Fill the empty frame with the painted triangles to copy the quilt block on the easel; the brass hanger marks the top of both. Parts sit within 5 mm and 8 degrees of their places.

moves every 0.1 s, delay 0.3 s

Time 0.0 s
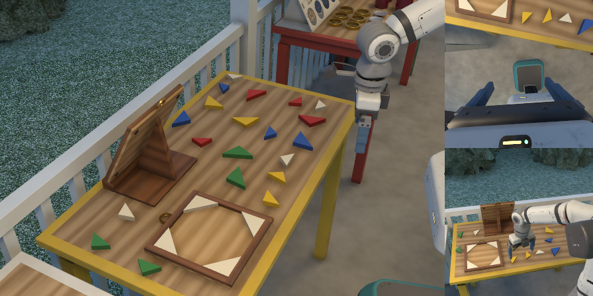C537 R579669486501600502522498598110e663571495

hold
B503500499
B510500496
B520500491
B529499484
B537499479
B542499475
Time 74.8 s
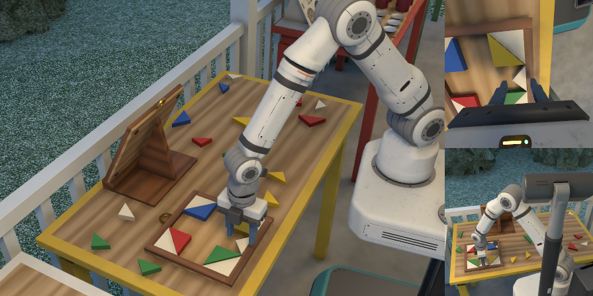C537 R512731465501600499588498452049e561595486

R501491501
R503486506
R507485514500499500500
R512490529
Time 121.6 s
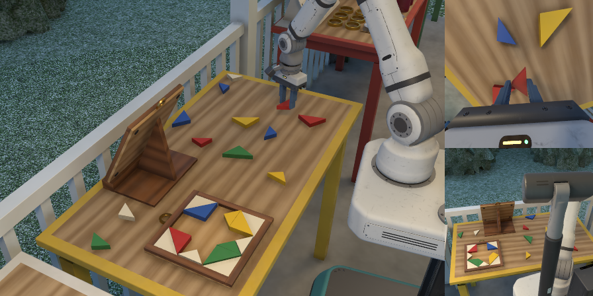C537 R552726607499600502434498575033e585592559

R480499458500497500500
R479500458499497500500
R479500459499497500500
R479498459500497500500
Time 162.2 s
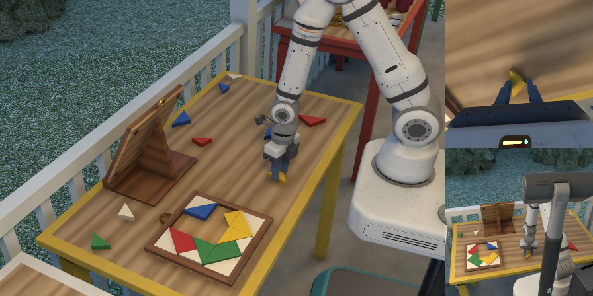C537 R543739535502600501567498574033e566589527

R501479499
R498474496500496500500
R494474491500492500500
R489483486500488500500
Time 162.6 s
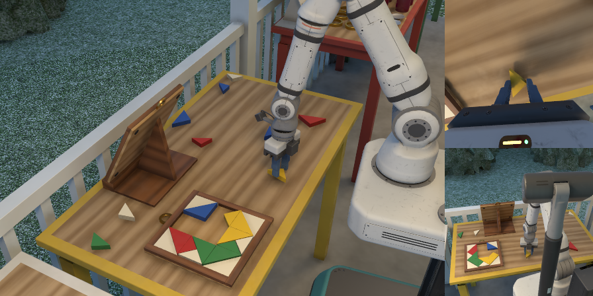C537 R543733535501600501567498574033e572585525

R486493481500484500500
R483499479500483500500
R483500478500482500500
R484500479499482500500
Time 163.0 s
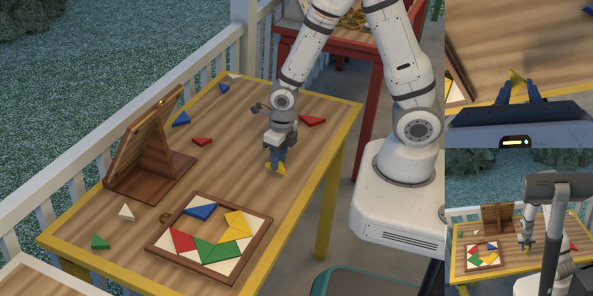C537 R538725529501600502553498585033e577582520

R484500480499483500500
R485500479500483500500
R485500478500482500500
R484500478500482500500
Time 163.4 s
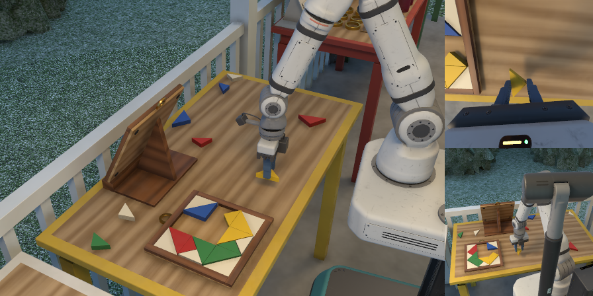C537 R531725520501600502529498596033e574583515

R484501479500483500500
R484500480499483500500
R485499481499483500500
R486499481500483500500
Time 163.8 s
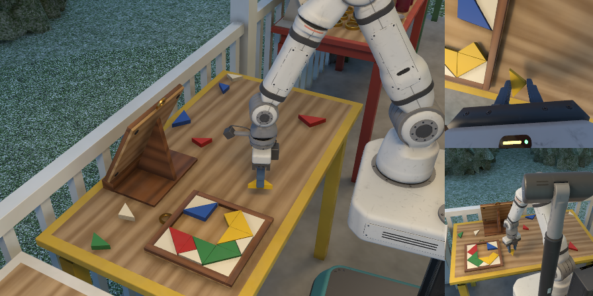C537 R524726511501600503502497600033e570585510

R485499480500482501500
R485499479500482500500
R485499479500483500500
R484500479499483500500
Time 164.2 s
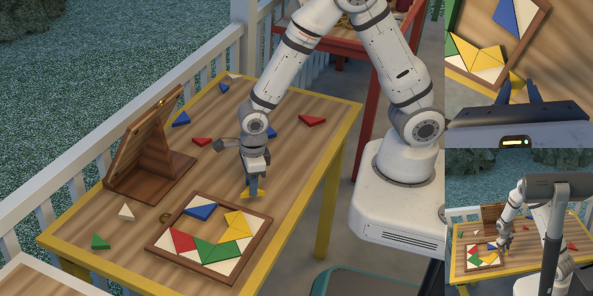C537 R517725502500600502476498597033e567587506

R484500480499483500500
R484500481500482500500
R484500481500482500500
R484499479500483501500
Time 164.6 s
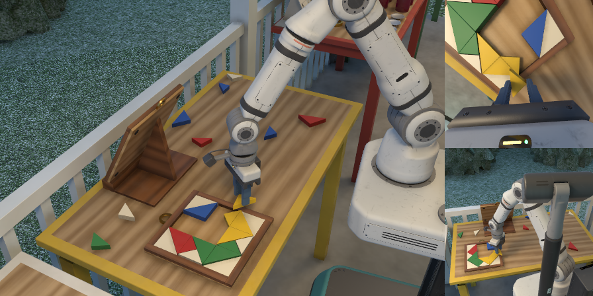C537 R510725493500600502452498588033e563590501

R485499478500483501500
R485499479500483500500
R485499480499483500500
R485501482499484500500
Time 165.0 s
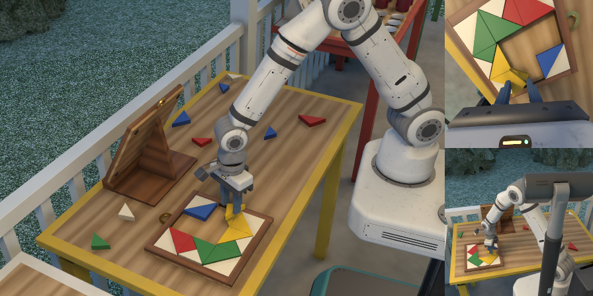C537 R503725484499600502430498572033e560593496

R486504484500485500500
R491510488500489500500
R495514493500493501500
R498512497
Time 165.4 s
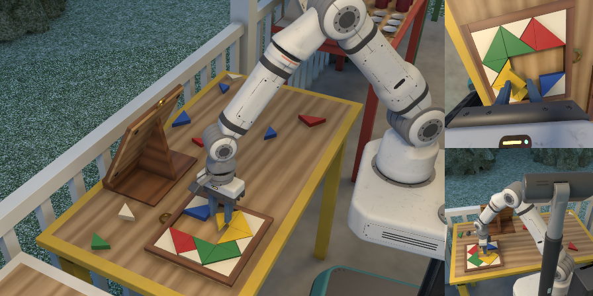C537 R496726476499600501415498552033e556597492

R499507499
R500504500
R500501500
hold
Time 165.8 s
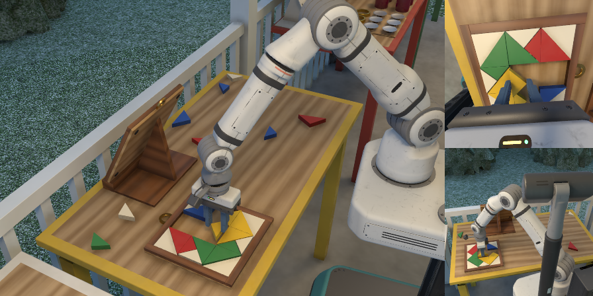C537 R494731474498600501412498547033e553600491

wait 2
R500500500
R500501500
hold
R500501499
R500502499
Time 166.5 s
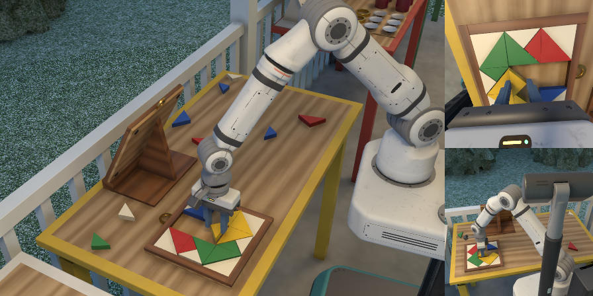C537 R494731474498600501412498547033e553600490

R500503500
R500503500
R501504500
R500504500
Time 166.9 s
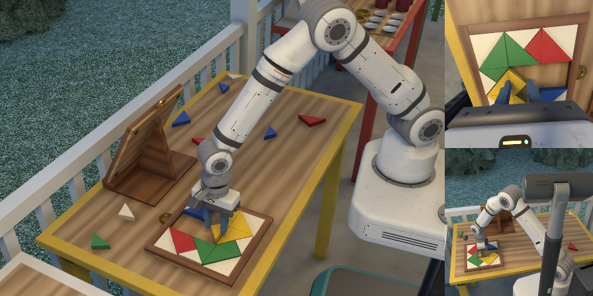C537 R494732474498600501412498547033e553601490

R499504500
R499503500
R500503500
R501502500
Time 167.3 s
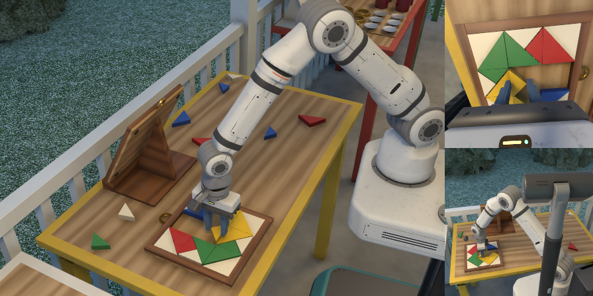C537 R494734474498600501412498547033e552602490

R501501500
R501500499
hold
hold
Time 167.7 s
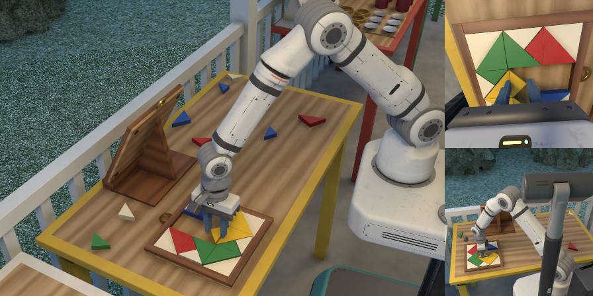C537 R494735474498600501412498547033e551602490

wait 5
R500500500500500499516
hold
R500500500500500500500
hold
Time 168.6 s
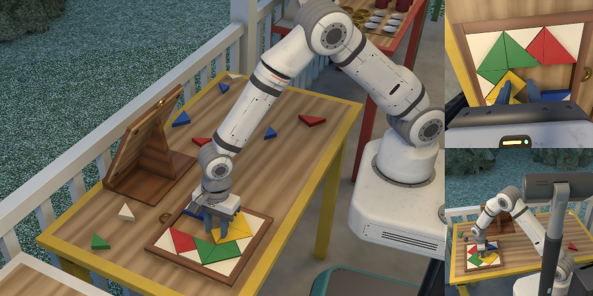C537 R494735474498600501412498547033e551603490

hold
hold
hold
hold
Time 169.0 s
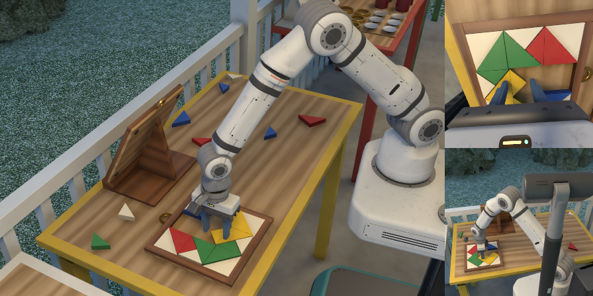C537 R494735474499600501412498547049e551603490

R500497500
R500493500
R500489501
R501487501
R501491500
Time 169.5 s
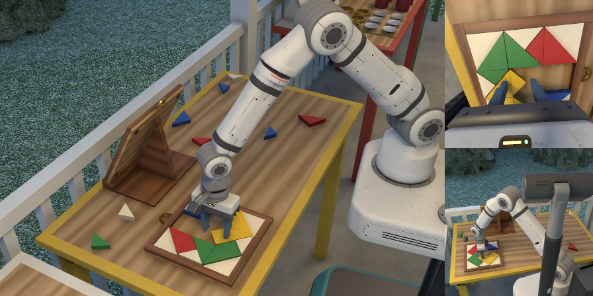C537 R494734474498600501412498547049e552602490

hold
hold
hold
hold
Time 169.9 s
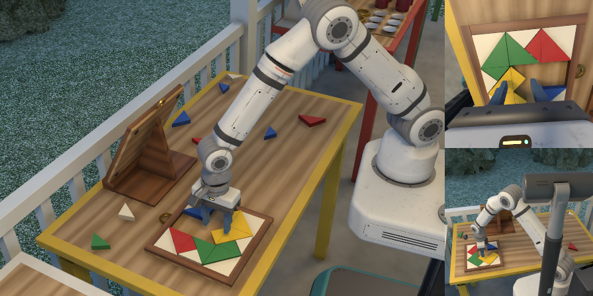C537 R495730474498600501412498547049e554600490

B506500497
B517500493
B527500486
B534499480
B537499477
